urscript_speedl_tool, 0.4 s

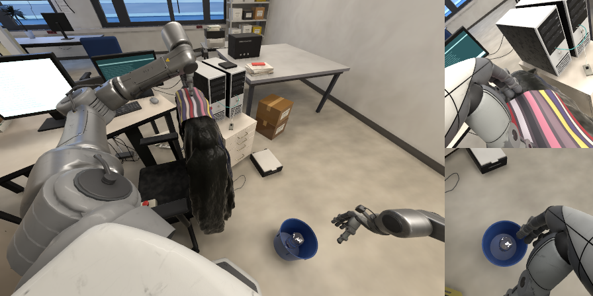R 488 696 187, -46 86 -23, 53 47 71, 91, tips 10 -3 134, 25 105 136, 7 105 136, -11 105 132. L -148 305 688, 5 100 2, 26 0 -97, 81, tips 11 -2 134, 25 -99 136, 7 -100 135, -11 -101 131. Camera 1398, 0 72 70, 100 0 0

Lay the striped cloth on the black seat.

speedl(in_tool([-0.001, 0.000, 0.000, 0.00, 0.00, 0.00]), a=5) # right
rq_move(30) # right
set_thumb([0.000, 0.000, 0.000]) # right
set_index([0.000, 0.000, 0.000]) # right
set_middle([0.000, 0.000, 0.000]) # right
set_ring([0.000, 0.000, 0.000]) # right
speedl(in_tool([-0.001, 0.000, 0.018, 0.00, 0.00, 0.00]), a=5) # left
rq_move(55) # left
set_thumb([0.000, 0.000, 0.000]) # left
set_index([0.000, 0.000, 0.000]) # left
set_middle([0.000, 0.000, 0.000]) # left
set_ring([0.000, 0.004, 0.000]) # left
